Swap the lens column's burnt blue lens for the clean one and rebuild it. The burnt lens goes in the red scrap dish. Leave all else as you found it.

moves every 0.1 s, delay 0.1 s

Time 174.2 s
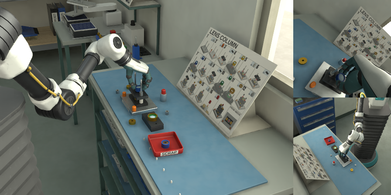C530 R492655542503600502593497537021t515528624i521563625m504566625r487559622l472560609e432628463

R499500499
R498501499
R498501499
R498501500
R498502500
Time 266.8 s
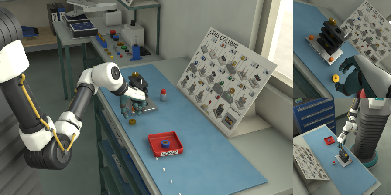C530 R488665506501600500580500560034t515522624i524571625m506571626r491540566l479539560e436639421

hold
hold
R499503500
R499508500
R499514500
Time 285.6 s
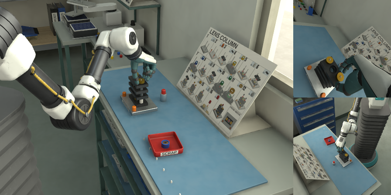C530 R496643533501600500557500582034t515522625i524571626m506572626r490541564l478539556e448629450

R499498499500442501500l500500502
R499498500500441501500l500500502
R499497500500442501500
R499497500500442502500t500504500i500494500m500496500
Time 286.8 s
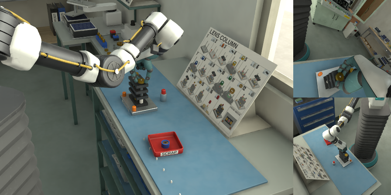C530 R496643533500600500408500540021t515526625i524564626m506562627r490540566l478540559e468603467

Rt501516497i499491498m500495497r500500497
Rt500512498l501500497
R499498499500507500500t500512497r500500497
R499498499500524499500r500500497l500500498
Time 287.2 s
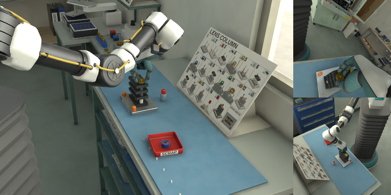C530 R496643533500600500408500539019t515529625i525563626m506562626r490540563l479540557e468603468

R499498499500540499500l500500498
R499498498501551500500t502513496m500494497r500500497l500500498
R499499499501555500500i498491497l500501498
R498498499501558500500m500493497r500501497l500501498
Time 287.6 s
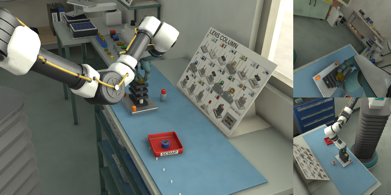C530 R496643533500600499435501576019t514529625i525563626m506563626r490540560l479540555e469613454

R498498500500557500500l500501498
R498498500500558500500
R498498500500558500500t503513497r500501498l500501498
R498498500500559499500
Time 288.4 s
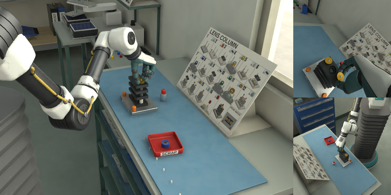C530 R496644533499600501578500563019t514528625i525562626m506562625r490542556l478542551e443630454

R498498500499560499500
R498498500499560500500t504514496
R498498501499556500500
R498498501499545500500
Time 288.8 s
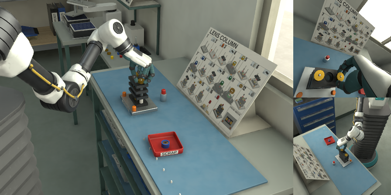C530 R496644533500600501599500486019t514528625i524562626m506562625r490543555l478542551e435623469

R498497500499529500500
R499497500499513500500t503508499i499496499m500496499
R499498500499501500500t500501500i500499500m500499500
R499498500500486500500t500498500i500502500m500502500
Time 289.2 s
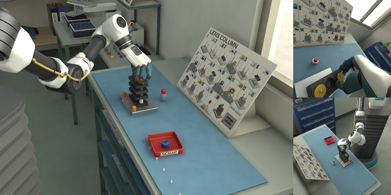C530 R496644533501600500583500445019t514528625i524562626m506562626r490543555l478542551e436614478

R498498500500468501500t500496500i500504500m500504500
R498499500499454501500t501493499i500511499m500509499r500499502l500499501
R498499499499445500500i499509499m500508499r500498504l500498504
R499498499500441500500t501498500i499505500m500505500r501497505l501497504
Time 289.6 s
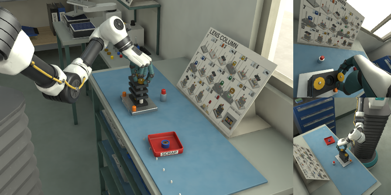C530 R496644533500600500598500478028t514524625i524567626m506567626r490543556l478542551e435621472

R499498499501440500500t501501500m500501500r500499506l501499505
R499498499501440500500i500499500r500499503
R498498499500440500500m500499500r500500502l500500502
R498498500500441500500t500501500r500500502l500500502
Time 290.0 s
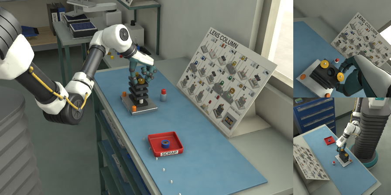C530 R496644533500600500583500556035t515522624i524572626m506572625r490541562l478539556e441629456

R498498500501442501500r500500502
R498499500501442501500r500500502l501500502
R498498499500443501500r500500502
R499498500500442501500t500504500i500495500m500495500
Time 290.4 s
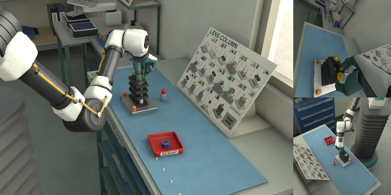C530 R496644533501600500517500599034t515523624i524571625m506571625r490540564l478539558e458626444

R499498500500442502500
R499498500500443502500t500504500i500495500m500495500
R499497500500445501500t500504500i500495500m500495500
R498497499500450501500t500504500i500495500m500495500
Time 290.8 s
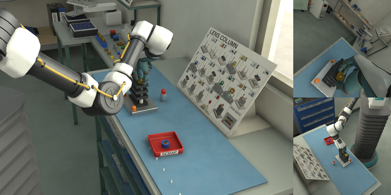C530 R496644533501600500441501581025t515526624i524566625m506566625r490540566l479539559e469615452

R498497499500464501500t500504500i500499500m500495500
R498497498500480501500t500501500i500497500m500499500
R498497498500495500500t500505499i499496499m500498499
R499498498500507499500t500510497i499493498m500497498r500500497l500500498
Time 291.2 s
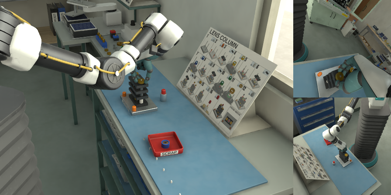C530 R496644533499600500409499542021t516527625i524565626m506562626r490540566l479539559e468603467

R499498498500525499500t500509497i499495498
R499498499500541500500t500508498r500500497l501500497
R499497499500552500500t500508498i499494498m500495498r500500497
R498497499500556500500t501510498m500494498l501501498
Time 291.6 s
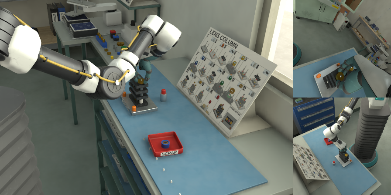C530 R496644533500600500425500566020t515529624i524564626m506563625r490540563l479539557e469611458

R498498499501558500500t502511497r500500497l500500498
R498498500501558500500r500500497l500500498
R498497500501558500500l500500498
R498497500500557499500r500501497l500501498
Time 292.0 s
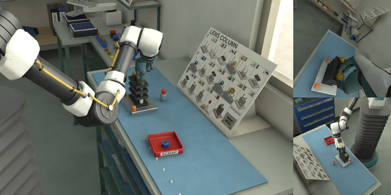C530 R496644533500600500493500600019t514529624i524564625m506563625r490540560l479539554e463623444

R498497500500558499500
R498498501500559499500
R498498501499559499500r499501499l500501499
R498497500499560499500
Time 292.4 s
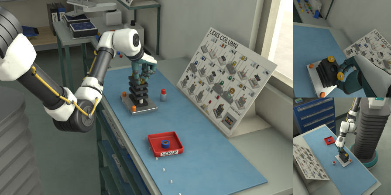C530 R496644533499600501566500575019t514529624i524563625m506563625r490541557l479540552e446630451

R498497500499561499500
R499497501499561499500t503511497r500501499l500501499
R499497501499561500500
R499497501499561500500
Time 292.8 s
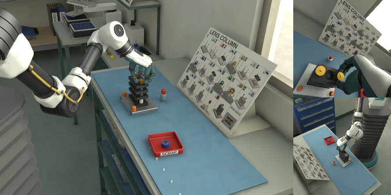C530 R496644533500600501600500502019t514528624i524563625m506562625r490542556l478541551e435625466

R498497500499546499500
R499496500499524499500
hold
hold
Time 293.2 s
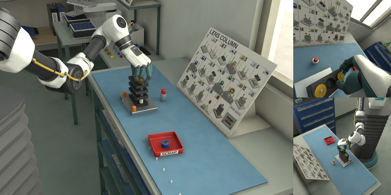C530 R496644533500600500583500444019t514528624i524563625m506562625r490542556l478542551e436614478

Rt504511498r500501500
R499497501500496500500t502505499i499498500m500498499
R499497501500490500500t499500500i500501500m500501500r500499500
R499497501500475500500t500498500i500502500m500503500r500499500
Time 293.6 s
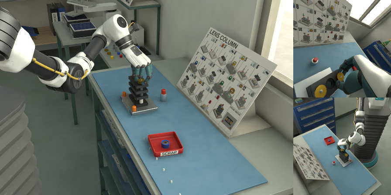C530 R496644533500600500583500444020t514528624i524563625m506562625r490543556l478542551e436614478

R499497501500459500500t500496500i500504500m500504500
R498498499499447500500t501494500i500506500m500508500r500499502l500499502
R498498498500442500500i500506500r500499503l500499503
R498498498500440500500t501499500m500504500r500499507l501498506
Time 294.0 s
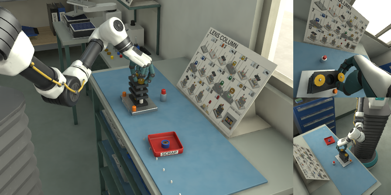C530 R496644533500600500599500490029t514524624i524567625m506568626r490542556l478542551e435623469

R499498499500440500500r500499506l501499503
R499499500500440500500
R499499500501441500500m500499500r500499503l500500502
R498499500501441500500r500500502
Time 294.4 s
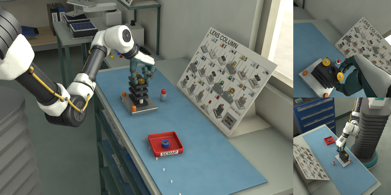C530 R496644533500600499575500566034t515523624i524571625m506572626r490540563l479540556e443629454

R498498499500442501500r500500502
R498498499500442501500l500500502
R499498499500443502500t500502500i500498500m500497500l501499502
R499498500500442502500t500505500i500495500m500494500
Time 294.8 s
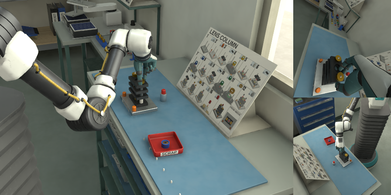C530 R496644533501600499505501600033t515523624i524571625m506571626r490540566l478540558e461624444

R499497500500442501500
R499497500501444501500t500504500i500495500m500494500
R499498500500447501500t500504500i500495500m500494500
R498497499500458501500t500499500i500495500m500499500
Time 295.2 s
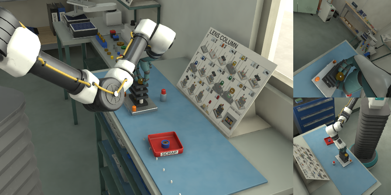C530 R496644533501600500433501574023t515527624i524566625m506565626r490540566l479539560e469613455

R497497498500473501500t500502499i499498499m500499499
R498497498500490500500t500507498i499497499m500498498r500500499l500500499
R499497498500502500500t500510498m500496498r500500497l500500497
R499498499500518500500
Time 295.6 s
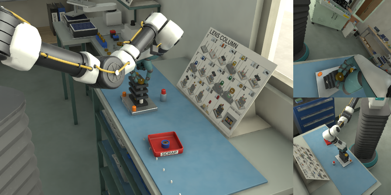C530 R496644533500600500409499541021t516527624i524564625m506563625r490540566l479539559e468604467

R499498499500535500500i500496499r500500497l501500497
R499498499500548500500r500500497l501501498
R498498499500555500500m500495499l501501498
R498498499500557500500t501509497i499495498m500494498r500500497l500500498
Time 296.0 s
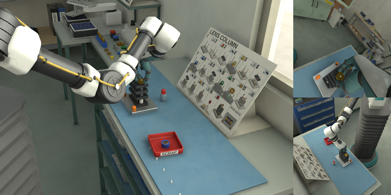C530 R496644533500600500433500574020t515529624i524564625m506563625r490540562l479539556e469612455

R498498500500558500500t502510497l500500498
R498498500500558500500r500501497l500500498
R498498500500558499500l500501498
R498498500500558499500t502511497
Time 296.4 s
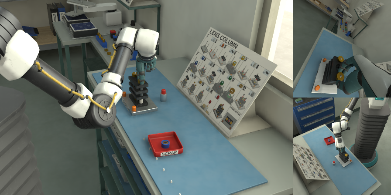C530 R496644533499600500505500600020t514529624i524564625m507563625r491540559l479540553e461624444

R498498500500558499500r499501498l500501499
R498498500499559499500
R498498500499559499500
R498498501499561500500t503511497r500502499l500501499
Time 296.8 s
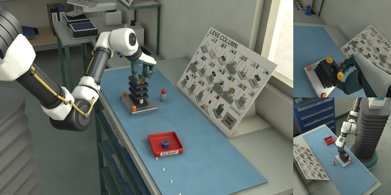C530 R496644533499600501574500567020t515529624i524564625m507563625r490541557l478541552e443630453

R499498501499561500500
R499497501499560500500
R498497501498557499500
R498497501498549499500
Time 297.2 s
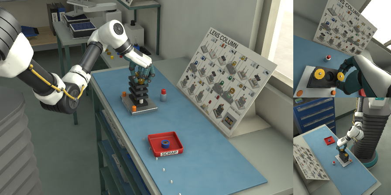C530 R496644533499600501600501490020t514528624i524563625m507562625r490543556l478542551e435623469

R499497500499533499500
R499497500499516500500t502508499i499498500m500496499
R499497500499502500500t501502500i500499500m500499500
R499497500500489501500t500498500i500502500m500501500
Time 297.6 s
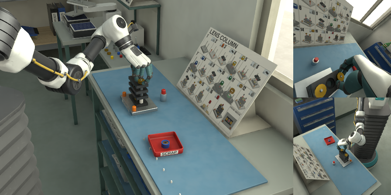C530 R496644533501600500584500446020t514528624i524563625m507563625r490543556l478542551e436614478

R498498500500472501500t501497500i500504500m500504500
R498498500500456501500t501495500i500506500m500508500r500500501l500500501
R498498499499446500500m500508499r500498504l501498503
R499498499500441499500t500498500i500503500m500505500r500499503l501498506
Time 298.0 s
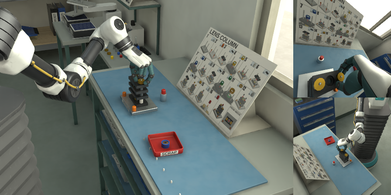C530 R496644533499600500597501474027t514525624i524567625m507567626r490543556l478542551e435620472

R499498499500439499500m500501500r500498506l500499503
R499498499500439500500i500501500r500499505l501498503
R498498499500440500500r500500504l501498503
R498499500501442501500r500500502
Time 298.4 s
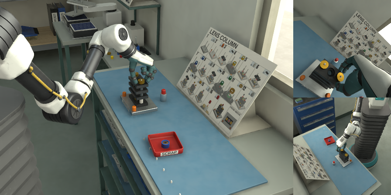C530 R496644533500600499584500553033t515523624i524570625m507572625r490540562l478540556e440629457

R498499500501442501500r500500502l500500502
R499498500500442501500
R499498499500442501500r500500502
R499498499500442501500l500501501
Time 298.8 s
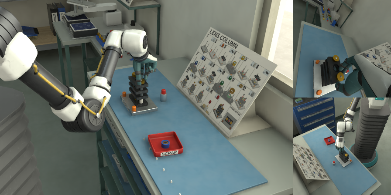C530 R496644533501600499521500598033t515523624i524571625m507571625r490540565l479538559e457626445

R499498499500443501500
R499497500500443502500t500504500i500498500m500496500
R499497500500444502500t500505500i500496500m500495500
R498497500500448501500m500495500
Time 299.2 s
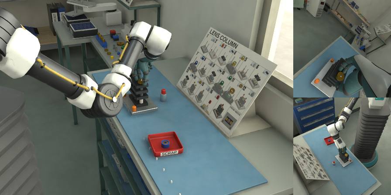C530 R496644533501600500445501583032t515523624i524570625m507571625r490540566l479539560e468615451

R498497500500461501500t500504500i500496500m500495500
R497497499500476501500t500504500i500496500m500495500
R498498498500489500500t500499500i500496500m500495500
R498498498i500496500m500497500
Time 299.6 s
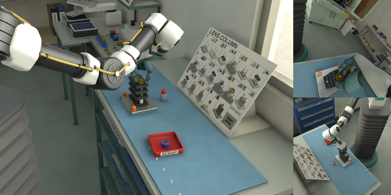C530 R496644533499600500409499542022t515527625i524566625m507564626r490540566l479539560e468603467

Rt500505499i499500500m500499499r500500499
Rt501511497i499499499m500497498r500500498l500500498
Rt501515497i499497499m500495498r500500497
R499498499500507500500t501513497i500495499r500500497l501500497
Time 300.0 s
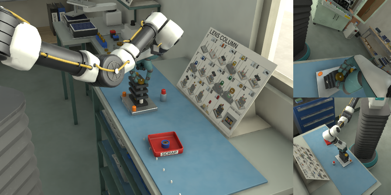C530 R496644533500600500408500539021t515528624i523565625m506563625r490540566l479539559e468603468

R499498499500525500500t501511497r500500497
R498498499500540500500m499494497r500500497l501501498
R498498498500550500500i499495498r500500497l501500498
R498498499500555500500r500500497l500500498
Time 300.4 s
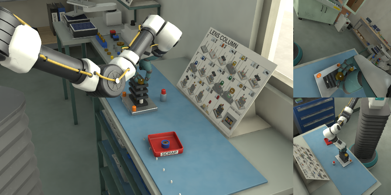C530 R496644533500600500423500564020t515529624i524564625m507563626r490540562l479540556e469610459

R498498500500558500500
R497498500501559499500r500501497l500500498
R498498500501557499500
R498498500501558499500m500494498l500501498
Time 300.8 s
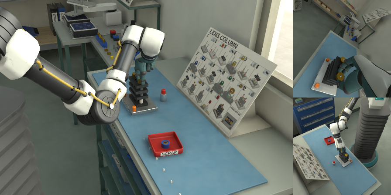C530 R496644533499600499488501599019t514529624i524564625m506563625r491540559l479540554e464622444

R498498500500559499500r499501498
R498498501500559499500
R499498501499559499500
R499498501499559499500r500502499l500501499
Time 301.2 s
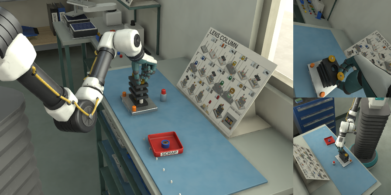C530 R496644533499600501563500577020t514529624i524564625m506563625r490542556l479541552e447630450

R499498501499561499500
R499498501499561499500
R499497501499559499500
R499497500499556499500t504512497m500495498
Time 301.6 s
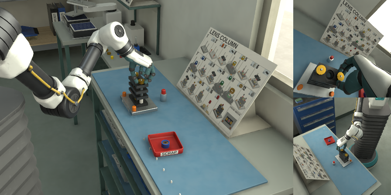C530 R496644533499600501600501507020t513528624i524563624m506562625r490543556l478542551e435625465

R499497500499546499500
R499497500499530500500
Rt502507499i499498500m500497499
R499497500500500500500t500501500i500499500m500499500
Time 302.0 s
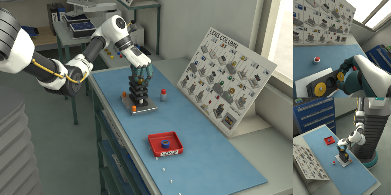C530 R496644533500600500585500447020t513529624i524563624m506563625r490543556l478542551e436615478

R499497500500486500500t500498500i500502500m500502500
R499498500500469500500t500496500i500504500m500504500
R499498500500454500500t500496500i500505500m500505500
R498498499500445500500i500503500
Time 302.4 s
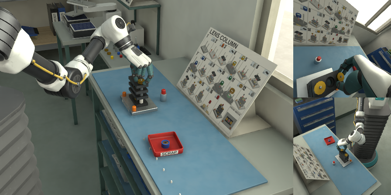C530 R496644533500600501592500462025t513526624i524565625m506565625r490543556l478542551e435618475

R498498498500440499500t501498500i500502500m500504500r500498504l501498502
R498498499500440499500i500502500l501497503
R499498499500440500500t502500500r500498507l500499504
R499498500500440500500t501500500r500500504l500499503
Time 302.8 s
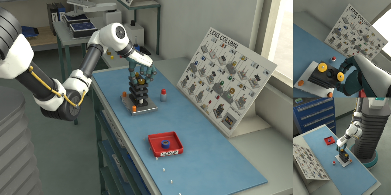C530 R496644533500600500592500538032t514523624i524569625m506570625r490542559l479540553e437628460

R499499500501442500500t501500500r500500504
R498498500501443501500i500501501l500500502
R498498500500442501500r500500502l500500502
R499498499500442501500r500500502
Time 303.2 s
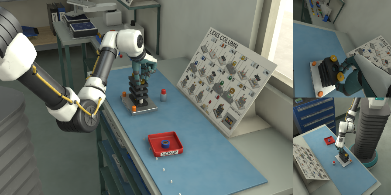C530 R496644533501600500536500593033t515523624i524570625m506571625r490541564l478539556e454628446

R499498499500442501500t500505500i500494500m500495500r500499502l501500503
R499498499500443502500
R499497500500443502500i500493500m500495500
R500497500500444501500t500504500i500494500m500495500
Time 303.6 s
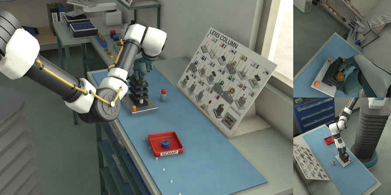C530 R496644533501600499459501591026t515526624i524567626m506567625r490540566l479539559e467618448

R499497500500449501500t500504500i500498500m500495500
R498497499500464501500t500499500m500495500
R498497498500480501500t500502499i499495498m500499499
R498498498500495500500t500507498i499493498m500499498r500500499l500500499
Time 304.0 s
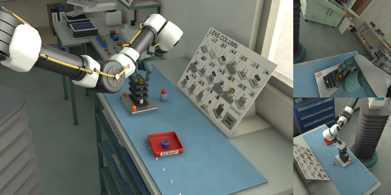C530 R496644533500600500413500550021t515528625i524565626m506563626r490540566l479539560e468605465

R499498498500507499500t500510497i499493498m500498498r500500497l500500497
R499498498500525499500t500509498i499494499
R499498498500541500500r500500497l501500497
R499497499500552500500t501509498i499493498m500496499r500500497l501501498
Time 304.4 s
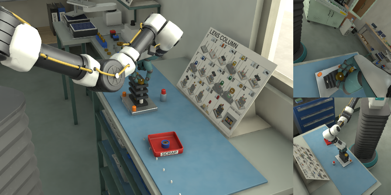C530 R496644533500600500412500547020t515529624i524564626m506563625r490540564l479539558e469607463

R498498499500556500500t502510498i499492498m500495499r500500497l501501498
R498498500501558500500t503511498m500494498r500500497l500500498
R498498500501559500500i498492498r500500497l500500498
R498498500501559500500t503511497l500500498
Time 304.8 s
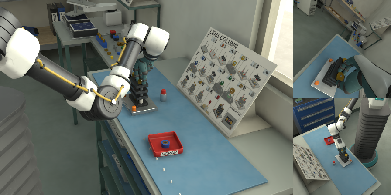C530 R496644533500600499472501596019t514529624i525563626m506563625r490540560l479540555e466620446

R498498500500559499500r500501498l500501498
R498498500500559499500
R498498500500559499500
R498498500500559499500t503512497r499501499l500501499
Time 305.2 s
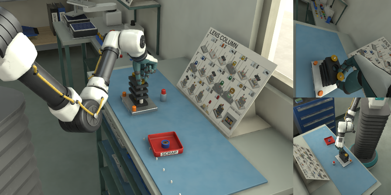C530 R496644533499600500550500587019t514529624i524563626m506562625r491541558l479541552e451629448

R498497500500561499500
R498497500499562499500
R498498501499562499500t504512497m500496498r500501499
R499497501499562499500
